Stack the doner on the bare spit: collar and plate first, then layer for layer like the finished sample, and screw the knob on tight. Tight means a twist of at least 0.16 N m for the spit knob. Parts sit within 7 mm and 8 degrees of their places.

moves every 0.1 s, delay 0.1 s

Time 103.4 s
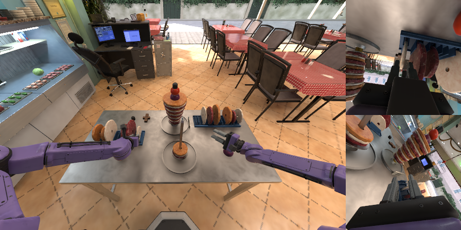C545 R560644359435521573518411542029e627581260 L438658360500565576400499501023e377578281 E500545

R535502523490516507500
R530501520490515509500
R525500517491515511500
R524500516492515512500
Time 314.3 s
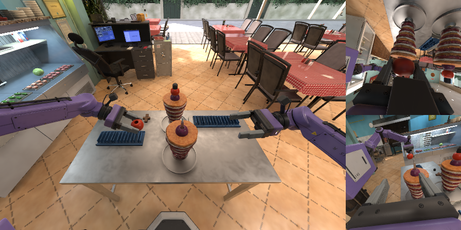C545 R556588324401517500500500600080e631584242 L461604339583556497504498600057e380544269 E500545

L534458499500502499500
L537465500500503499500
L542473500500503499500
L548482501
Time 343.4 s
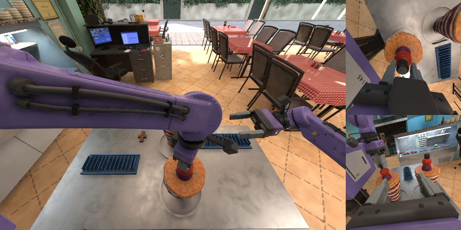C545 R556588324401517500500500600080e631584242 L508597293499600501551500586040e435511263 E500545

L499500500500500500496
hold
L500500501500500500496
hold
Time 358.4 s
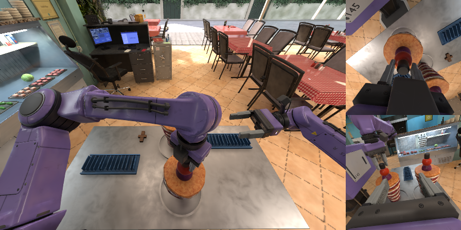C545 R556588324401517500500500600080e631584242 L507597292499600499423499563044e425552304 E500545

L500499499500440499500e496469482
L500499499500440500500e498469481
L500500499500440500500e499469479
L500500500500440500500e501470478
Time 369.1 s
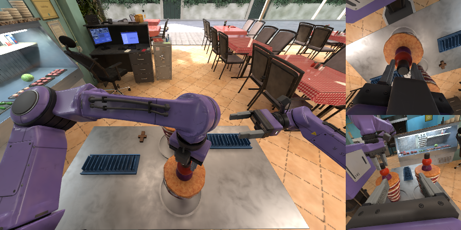C545 R556588324401517500500500600080e631584242 L507598292499600499412500547044e425548303 E500545

L500499500500440500500e498470480
L500499499500440500500e500470479
L499499500500440500500e501470477
L499500499500440500500e503471476
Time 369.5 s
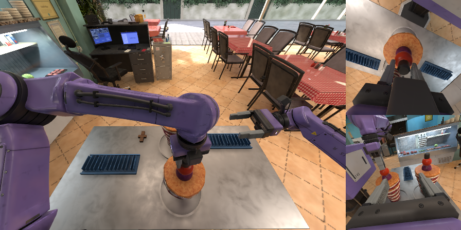C545 R556588324401517500500500600080e631584242 L508598291500600499404500471044e424536295 E500545

L500500500500440500500e505472474
L500500500500440500500e507473473
L500499500500440500500e508474471
L499499500500440500500e509476470
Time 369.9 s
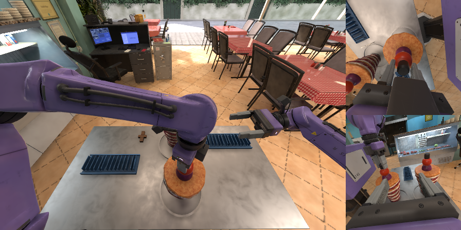C545 R556588324401517500500500600080e631584242 L508598291501600499453500412044e426525286 E500545

L499499500500440500500e511477469
L500500500500440500500e513479468
L500500500500440500500e511485477
L500500500500440500500e506493487
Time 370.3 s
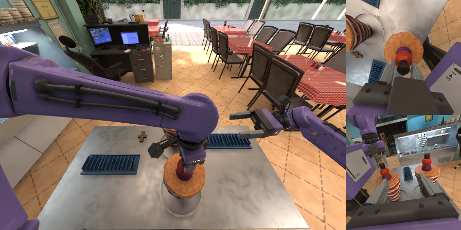C545 R556588324401517500500500600080e631584242 L508598292501600500520500402044e430517274 E500545

L500499500500440500500e502497495
L499500500500440500500e500500500
L500500500500440500500e499501502
L500500500500440500500e499501502
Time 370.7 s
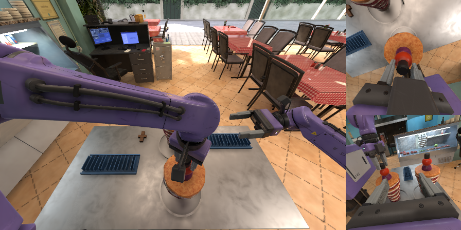C545 R556588324401517500500500600080e631584242 L509597293500600501588500453044e431514271 E500545

L500500500500440500500e500500500
L500500500500439500500e500499498
L500500500500439500500e502497494
L500500500500440500500e508492484
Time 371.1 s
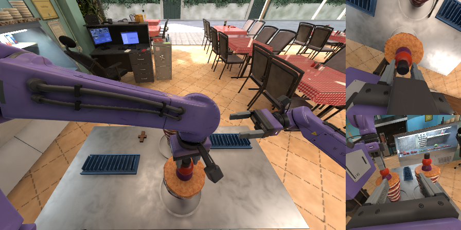C545 R556588324401517500500500600080e631584242 L508598293500600501596500529044e431515271 E500545

L500499500500444500500e513488475
L501499499501462500500e511491480
L500499499501482500500e505496490
L500500500e501499498
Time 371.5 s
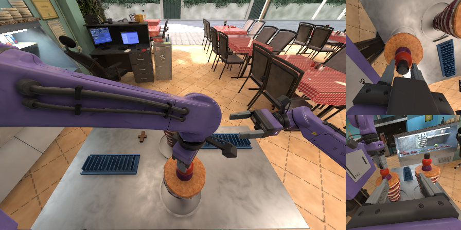C545 R556588324401517500500500600080e631584242 L508598293499600500558500581044e435511264 E500545

hold
hold
L500500500500500500497
L500500499
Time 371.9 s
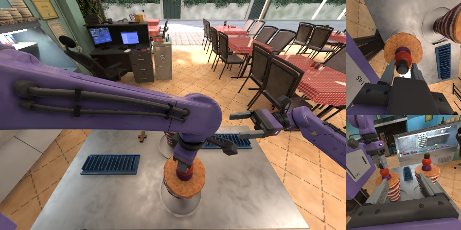C545 R556588324401517500500500600080e631584242 L508598293499600501551500586044e435511263 E500545

L500500499500500500497
hold
L499500500500500500497
hold
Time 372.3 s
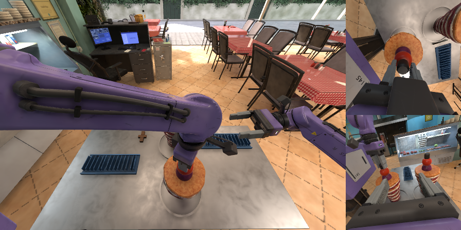C545 R556588324401517500500500600080e631584242 L508598293499600501551500586038e435511263 E500545

L500500500500500500497
hold
L501500501500500500497
hold
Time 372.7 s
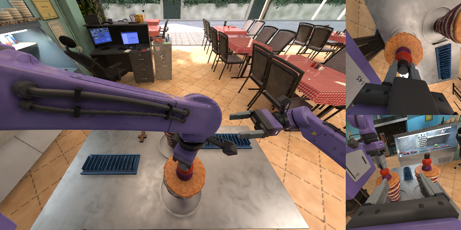C545 R556588324401517500500500600080e631584243 L508598293499600501551500586031e436511263 E500545

L500500501500503500497
L500500501500520500500
L500500500500538500500
L500500500499550500500e484515529
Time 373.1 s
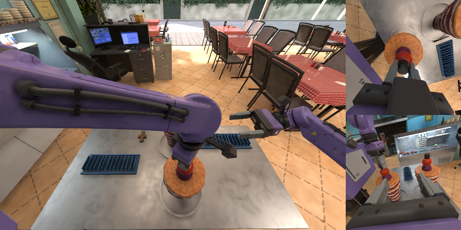C545 R556588324401517501500500600080e631584243 L507598293499600501563500578031e435512265 E500545

L500500500499553500500e484518533
L500500501499554500500e485520533
L500500501500554500500e487520530
L500501501500554500500e489521529
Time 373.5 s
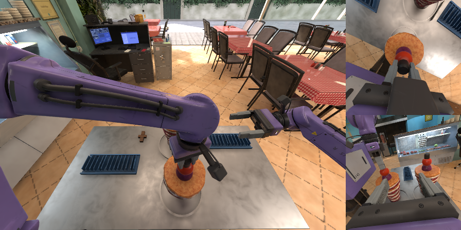C545 R556588324401517501501500600080e631584242 L508597293500600501598500521031e429517275 E500545

L501501500500554500500e491522528
L501501500500555500500e492523527
L501501500500555500500e493525526
L501501500500555500500e495526525
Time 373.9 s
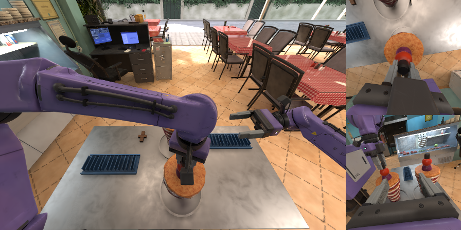C545 R556588324401517501501500600080e631584242 L509598293501600501588500453032e426525286 E500545

L500501500500551500500e496525522
L500501500500535500500
L500501500500517500500
hold
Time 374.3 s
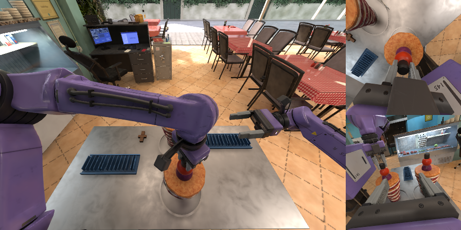C545 R556588324401517501501500600080e631584242 L509598292501600501551500414032e424534293 E500545

hold
L500501500500501500505
hold
L499501500500502500500
L499501499500504500500
L499501499500506500500
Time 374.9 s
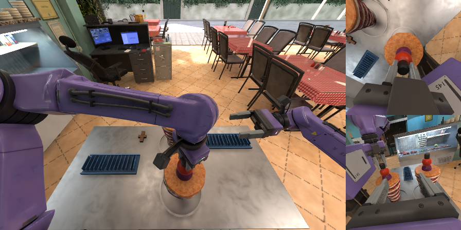C545 R556588324401517500500500600080e631584242 L509598292501600501548500413031e424534294 E500545

L499501500500507500500
L500501500499506500500
L500501500499506500500
hold
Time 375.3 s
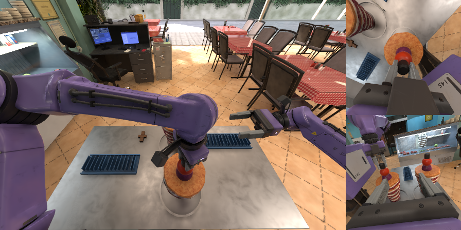C545 R556588324401517500500500600080e631584242 L509598292501600500542500409031e424535295 E500545

L500501500500503500505
hold
hold
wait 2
L500501500500506500504
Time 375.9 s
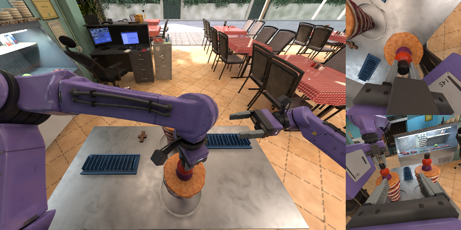C545 R556588324401517500500500600080e631584242 L509598292501600500540500408031e424535295 E500545

L500500499500512500500
L500500499500516500500e501510507
L500500500500517500500
L500500500500517500500
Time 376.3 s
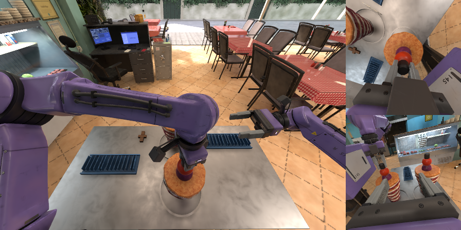C545 R556588324401517500500500600080e631584242 L509597292501600500527500404031e424537296 E500545

L500500500500516500500
L500500500500513500500
L500500500500511500500
L500500500500509500500
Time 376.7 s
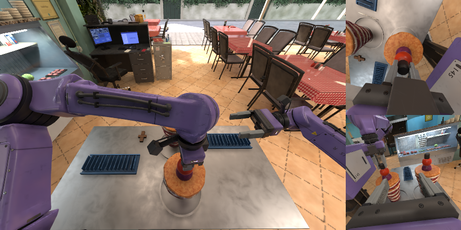C545 R556588324401517501500500600080e631584242 L509597292501600500510500401031e424539298 E500545

L501500500500508500500
L501500500500507500500
L501500500500507500500
hold
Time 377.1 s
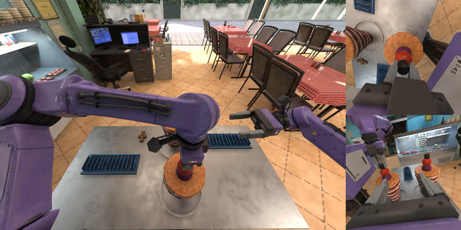C545 R556588324401517500500500600080e631584242 L509597292501600500502500400031e424540298 E500545

hold
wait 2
L501499500e500504503
L501497500
L500496500
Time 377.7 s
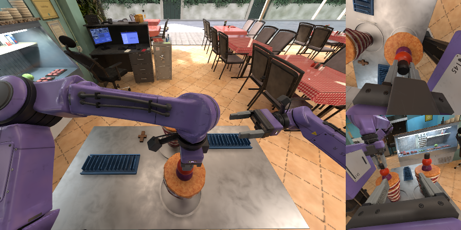C545 R556588324401517500500500600080e631584242 L509597292501600500500500400031e424541299 E500545

hold
hold
hold
L500496500500502500525
